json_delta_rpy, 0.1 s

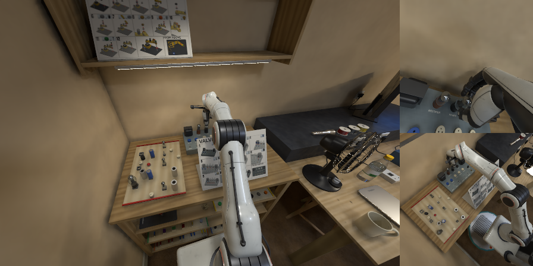R 868 -156 959, -1 -1 -100, 95 -32 0, 32, tips 21 38 176, 34 91 177, 8 91 178, -15 61 80, -31 59 72. Base. Camera 25 133 1545, 77 -21 -61, -27 -96 0

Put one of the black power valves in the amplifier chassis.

{"arm": {"position": {"x": 0.1, "y": 0.1, "z": -1.8}, "rotation": {"roll": -0.4, "pitch": 0.4, "yaw": 0.5}, "grip": 0.13}}
